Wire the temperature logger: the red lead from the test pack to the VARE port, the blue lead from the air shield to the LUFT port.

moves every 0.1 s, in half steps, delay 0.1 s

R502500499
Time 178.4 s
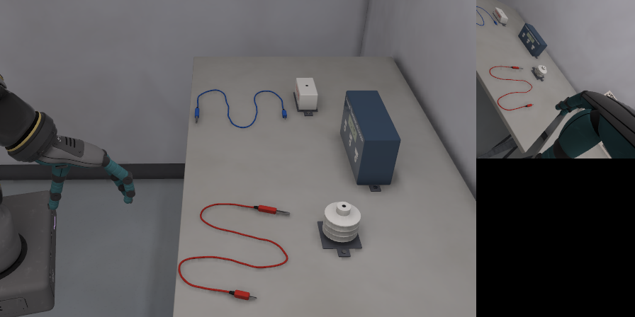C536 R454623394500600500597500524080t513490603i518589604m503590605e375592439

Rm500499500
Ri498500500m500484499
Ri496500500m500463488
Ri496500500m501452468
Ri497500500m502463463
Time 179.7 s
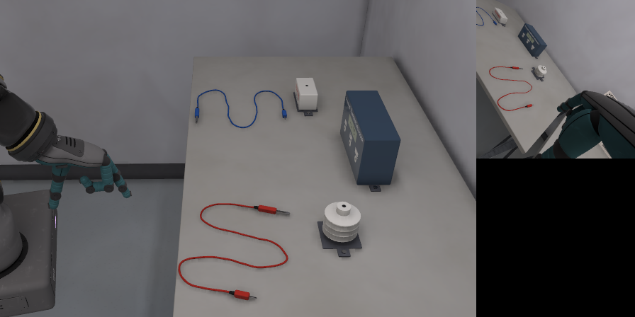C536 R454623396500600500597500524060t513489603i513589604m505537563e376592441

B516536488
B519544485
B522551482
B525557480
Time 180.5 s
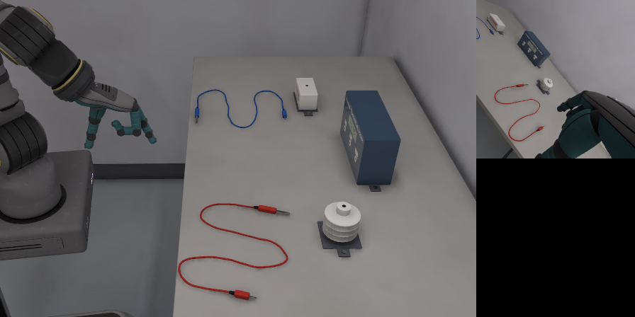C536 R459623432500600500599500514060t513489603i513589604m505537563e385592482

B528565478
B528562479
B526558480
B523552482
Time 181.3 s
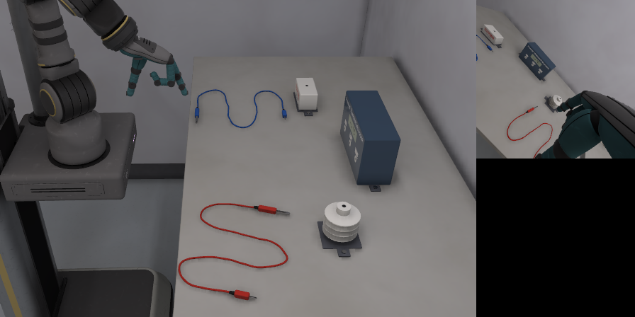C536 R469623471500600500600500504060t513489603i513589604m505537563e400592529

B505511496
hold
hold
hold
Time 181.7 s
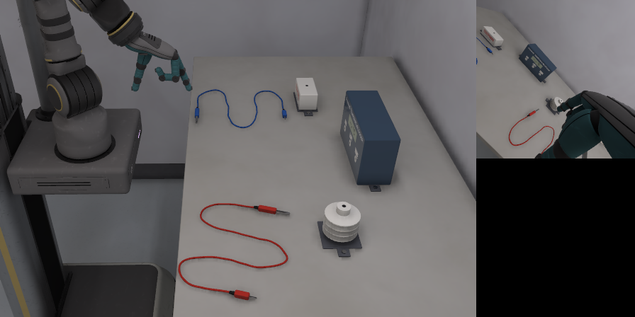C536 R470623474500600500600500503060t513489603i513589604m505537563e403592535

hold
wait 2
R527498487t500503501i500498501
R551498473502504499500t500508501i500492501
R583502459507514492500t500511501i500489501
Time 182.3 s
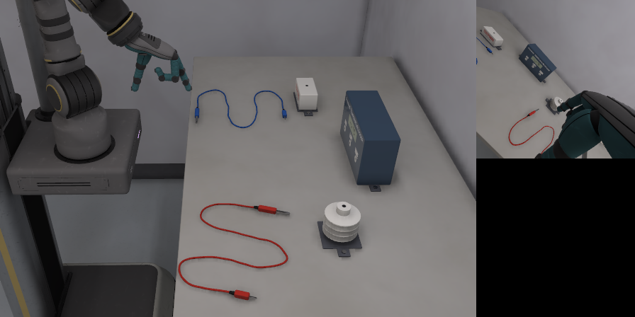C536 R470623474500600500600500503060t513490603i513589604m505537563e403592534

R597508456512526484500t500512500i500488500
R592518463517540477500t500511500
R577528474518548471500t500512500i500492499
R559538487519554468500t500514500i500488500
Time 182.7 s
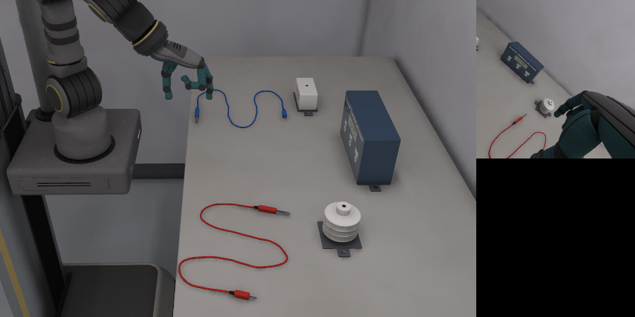C536 R485624467507600505599494490039t513503604i513574605m505537563e411592527

R545544495519556468500t500512500i500487500
R536548502519556468500t500501500i500497500
R529552506517558469500t501512498i501487498m500500498
R524558509516558472500t500501500i500496500m501500500
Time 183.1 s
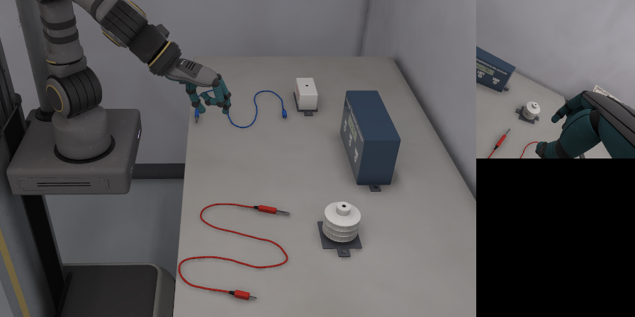C536 R495632466529595511587478455022t513515605i513563605m505537562e407592531

R522562510517556474500t500503500m500500501
R520564514517556477500t500506499i500495499m500500501
R518566515517556477500t501519495i502483495m500500498
R514570517518556478500t500502500i500498500m500500499
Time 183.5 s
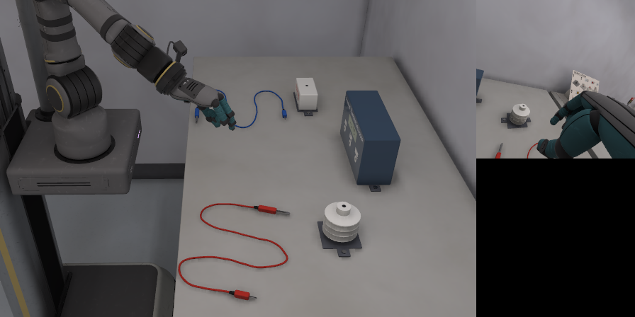C536 R499641468545589509567473431014t513520604i513557605m505536563e404592534

R514572517519556477500t499494502i498507502m500500501
R514574517519556477500t499489503i498511503m500500501
R514576517521556476500i499506501
R513580518524554477500t500498500
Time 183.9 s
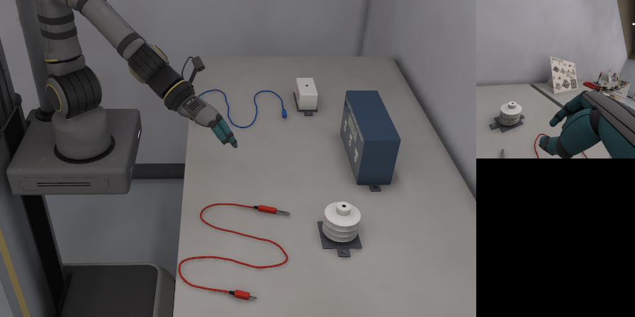C536 R502654471559580500533476409013t513521605i513557605m505536562e408592538

R511586519524554477500
R511592519525554476500
R511598519524554474500
R512598516521548476500
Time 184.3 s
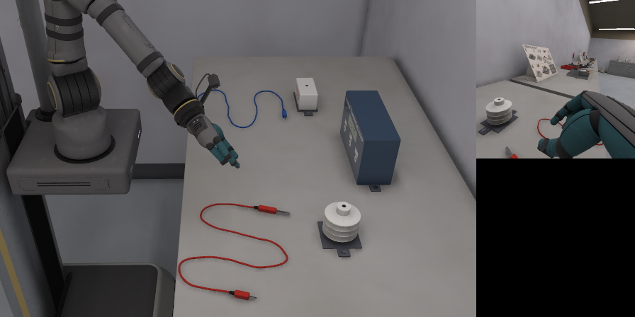C536 R504668474569572491499488401014t513520605i513559605m505537562e416592530

R512596514518540478500
R514584508512526484500
R514570504508516491500
R512544500
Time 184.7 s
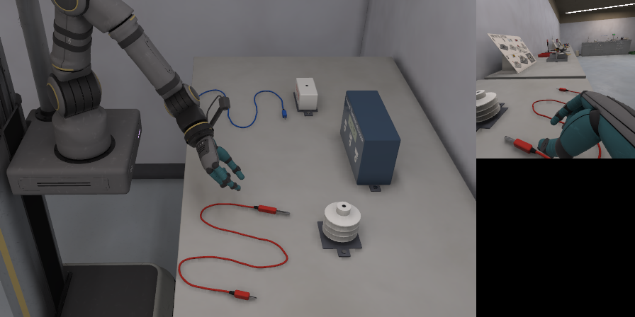C536 R506682475574565482478498402014t513520605i513559605m505537562e425594518

hold
hold
hold
hold
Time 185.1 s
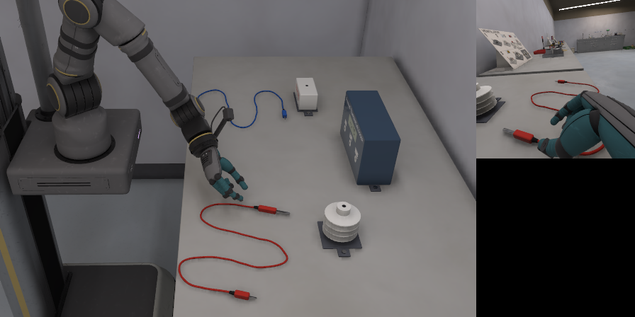C536 R507687476574564481475500403014t513520605i513559605m505537562e430597513

hold
hold
R502500499
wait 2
R535508489
R564518479498502501500
R576532475
R560540479t500503500i500497500
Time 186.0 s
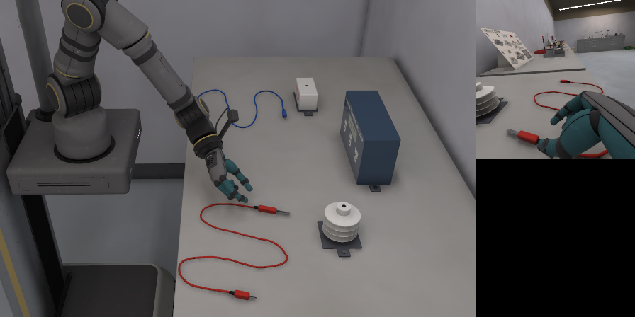C536 R514689474574565481475500403014t513520605i513559605m505537562e436601507

R536536491499502498500t500504499i500497499
R518528494t501509498i501492498m500500498
R508516498t500502500i500498500m499500500
Rt500505499i500495499m500500499
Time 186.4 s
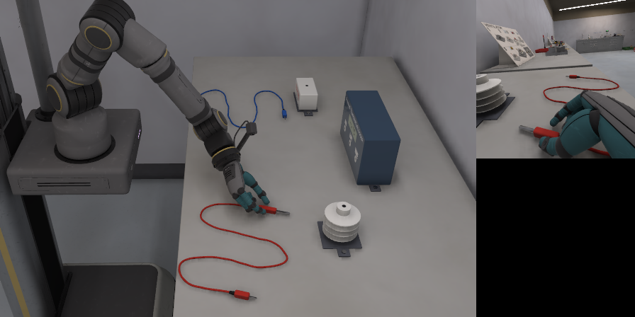C536 R520695472574564479473499404006t513526604i513553604m505536561e442606503

Rt500508498i501492498m500500498
Rt500499500i500501500m500500501
Rt500502500i500498500m500500501
Rt501507498i501494498m500500498
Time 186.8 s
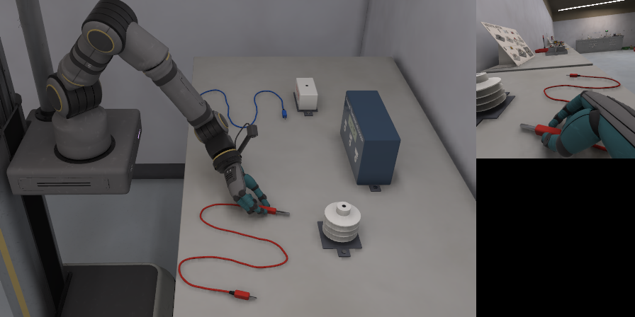C536 R520695471574564479473499404002t513529603i514551604m505536560e442607503

Rt501511497i501489497
hold
Rm500500497
Rt501510497i502490497
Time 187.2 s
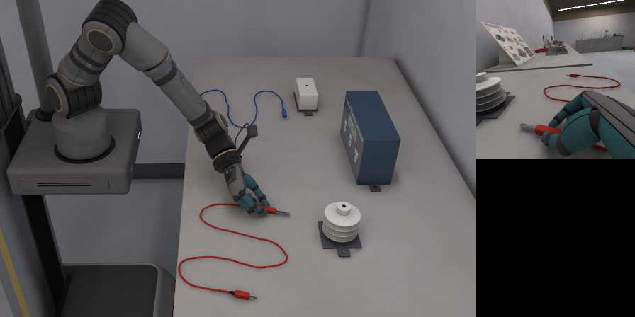C536 R520695471574564479473499404001t513530603i513550604m505536558e442607503

Rm500500497
Rt501511497
hold
Ri501489496m500500498
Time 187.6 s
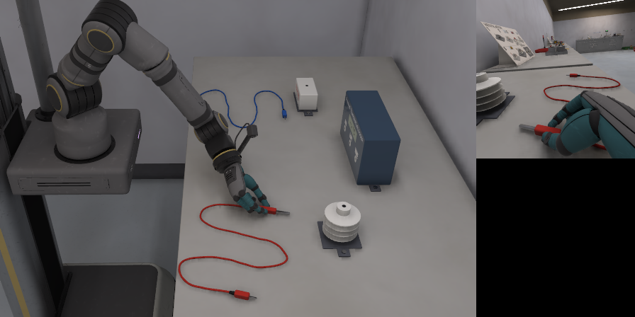C536 R520695471574564479473499404001t513530603i514550605m505537555e442606503

R501490502
R501472502
R503446510499494505500
R508422521497486511500t501512496m500501499
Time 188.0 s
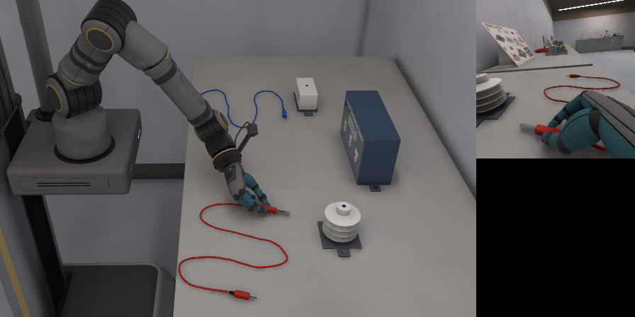C536 R520693472574564479474499404001t513530604i513549604m505537554e440604505

R515410542492474518500
R522410561488462528500
R527420579482454533500
R529432587480448537500
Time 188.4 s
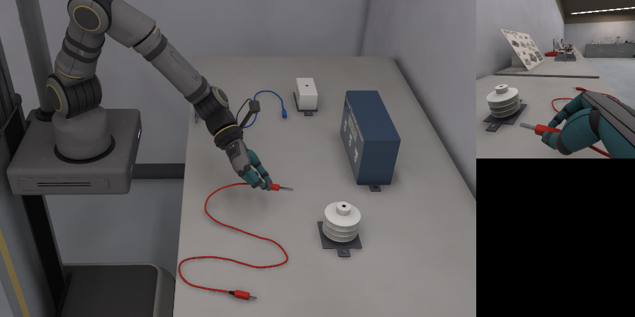C536 R522681478570570486486494401001t513530604i513550604m505538553e434598512

R531442593479448535500
R532450595478448534500
R530456596477448532500
R531460598474448531500
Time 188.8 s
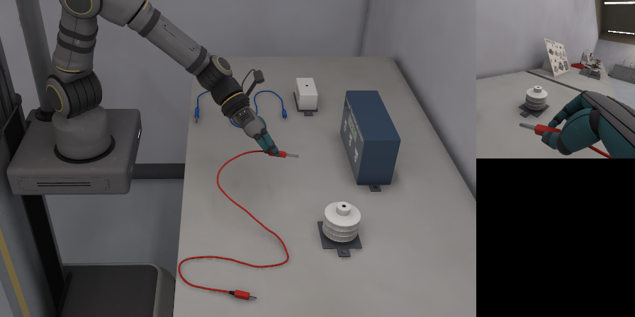C536 R526670493557582495517482403001t513530604i513550604m505538553e428595520

R531464598474448531500
R531468598473450529500
R531470598472450528500
R532474599471450526500
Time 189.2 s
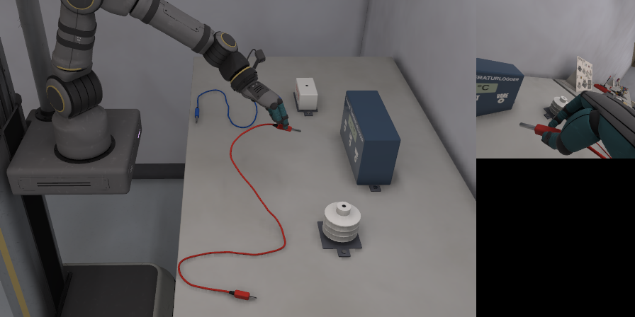C536 R531664512541591497552474419001t513530604i513550604m505538553e427594524

R532476599472450523500
R532478599471452521500
R530478600470452520500
R530480603468452521500e542518489
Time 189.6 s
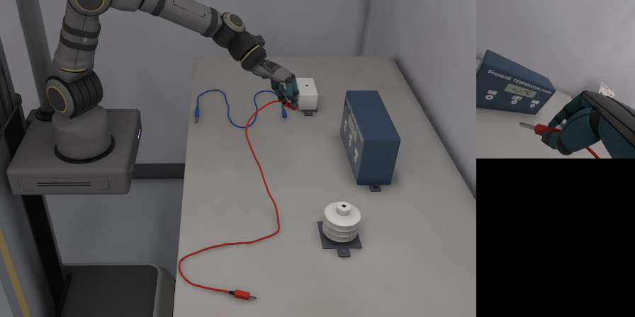C536 R536660529530595490576470442001t513530604i513550604m505538553e432596523

R529484601468450521500
R530486600467450519500
R530488600468450516500
R529490601467450515500
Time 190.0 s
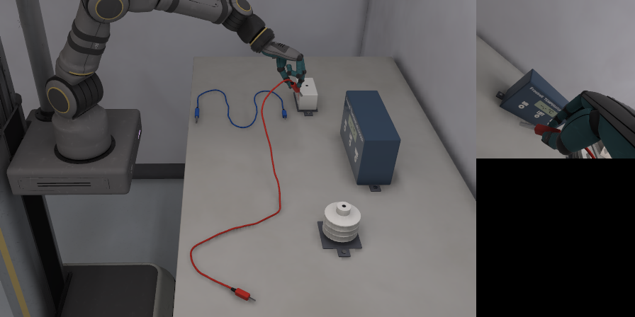C536 R541657546523595479592472472001t513530604i513550604m505538553e440599523

R529492601464450514500
R529494601463450512500
R529498601462450510500
R526502601461448509500
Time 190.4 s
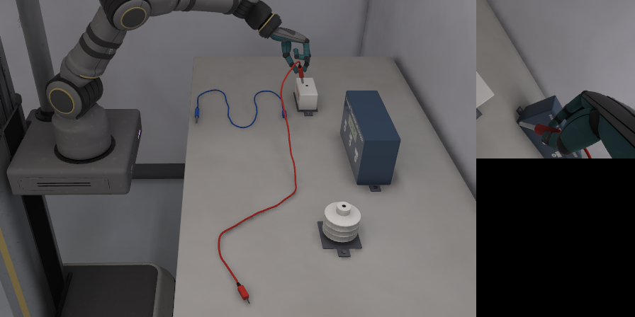C536 R545656560522592468597477501001t513530604i513550604m505538553e448604525

R525506599460448507500
R525512599459446505500
R524522593461448504500
R520534583464454502500
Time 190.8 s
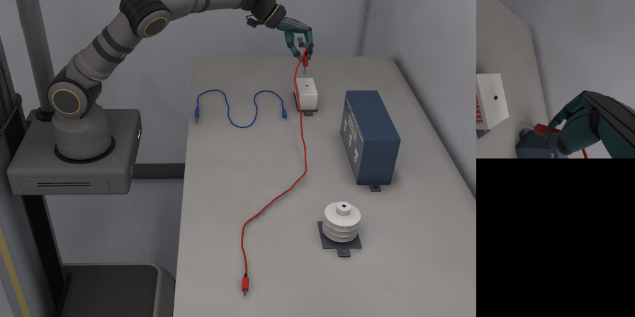C536 R550657579531583454591487538001t513530604i513550604m505538553e458613534

R515544563470464501500
R510554541481476499500
R505548520491486501500
hold
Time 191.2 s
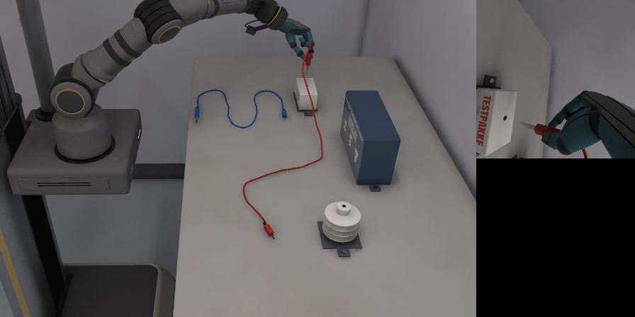C536 R553663589539576448583496556001t513530604i513550604m505538553e461617539

hold
hold
R501500497
hold
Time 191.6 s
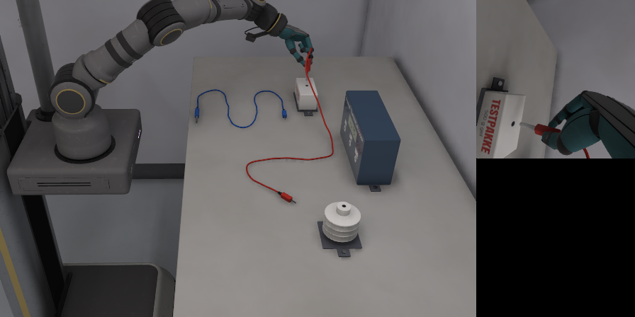C536 R553667590541575448581497559001t513530604i513550604m505538553e462618539

hold
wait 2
R501508497497500499500
R502516496494500501500
R502520496
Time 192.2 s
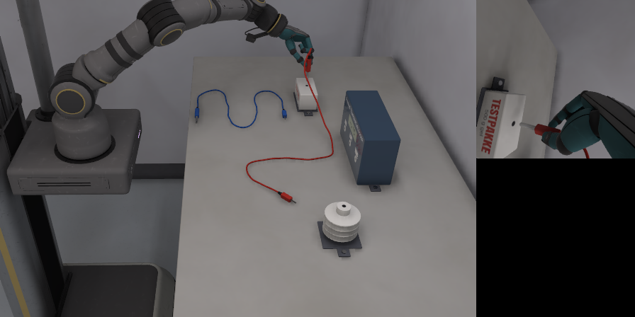C536 R553668590541575448581497559001t513530604i513550604m505538553e462619539

R502518496
R501516497
R501516497
hold
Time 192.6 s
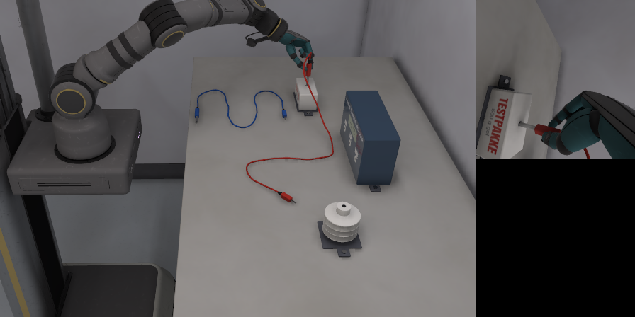C536 R553671590540574446581499559001t513530604i513550604m505538553e463620540

hold
hold
hold
R500502500t501519492i504481491
Rt502527487i505474486
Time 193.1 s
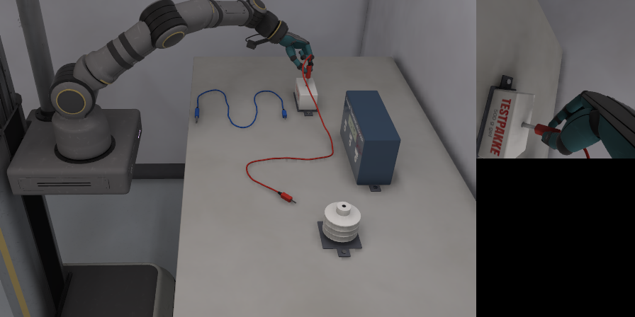C536 R554672590540574446581499559001t513530604i513549604m505538553e463620540

R499506498t503527486i506473485
R499506498t503527486
R501508497
R501510497
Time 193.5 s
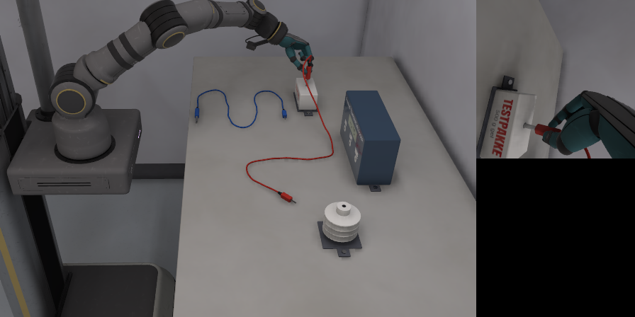C536 R553673590541574446581498559000t513531603i513549604m505538553e464621540

R501514497
R499518498
R499522498
R499524498
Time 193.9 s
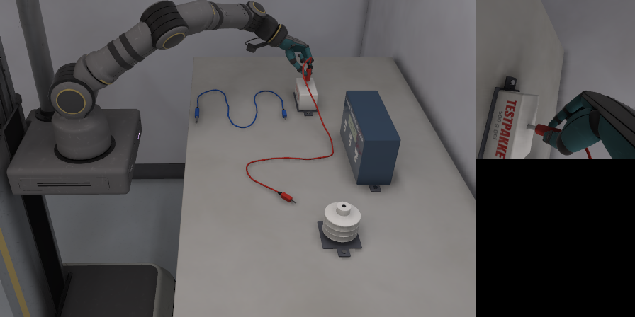C536 R553675590541574446581498559000t512531603i513549604m505538553e464621540

R498528497
R500532496
R500530496
R502518496
